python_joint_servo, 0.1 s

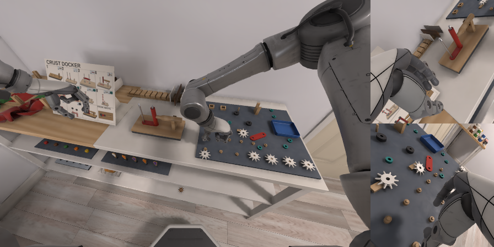R joints 106 36 -110 105 -83 92 -9, 486 -130 70, 1 0 -100, 3 -100 0, 28, tips 15 20 122, 16 81 124, 7 47 81, -11 43 71. L joints 120 107 -130 107 -55 43 145, 511 407 203, 0 0 -100, -78 62 0, 30, tips 15 -28 135, 26 -74 136, 7 -74 135, -11 -44 71. Torso joints 631. Base. Head 0 46. Camera 136 3 531, 70 0 -72, 0 -100 0
right.servo_j([1.856, 0.634, -1.923, 1.841, -1.443, 1.598, -0.156])
right.gripper.move(0.028)
right.move_thumb(0.015, 0.020, 0.122)
right.move_index(0.016, 0.081, 0.124)
right.move_middle(0.007, 0.047, 0.081)
right.move_ring(-0.011, 0.043, 0.071)
left.servo_j([2.093, 1.865, -2.261, 1.874, -0.956, 0.753, 2.524])
left.gripper.move(0.030)
left.move_thumb(0.015, -0.028, 0.135)
left.move_index(0.026, -0.074, 0.136)
left.move_middle(0.007, -0.074, 0.135)
left.move_ring(-0.011, -0.044, 0.071)
torso.move(0.631)
base.move(0.000, 0.000, 0.000)
head.move(0.002, 0.797)

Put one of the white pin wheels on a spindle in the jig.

right.servo_j([1.869, 0.544, -1.909, 1.868, -1.415, 1.587, -0.094])
head.move(0.003, 0.797)
